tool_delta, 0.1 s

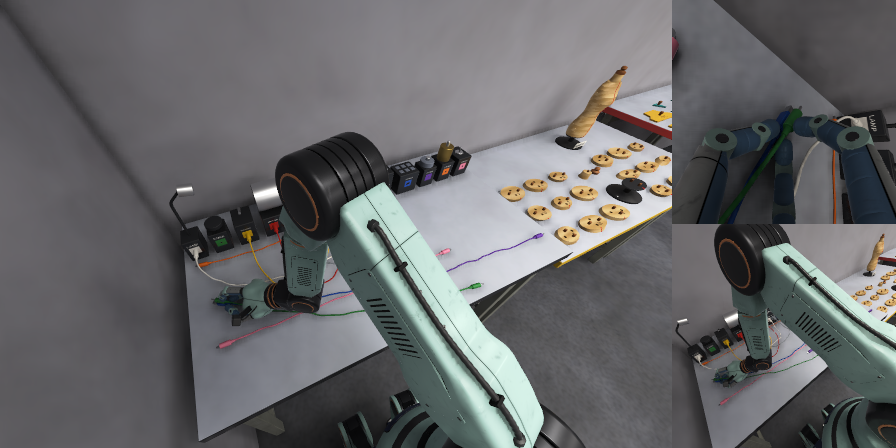R -283 659 310, -86 48 13, -10 -43 89, 15, tips 0 -13 147, 16 9 146, -12 7 147. Base. Camera 681, 0 75 67, 100 0 0

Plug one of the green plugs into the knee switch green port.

R498499501500500500499t500500500i500500501m500500500 B500500500
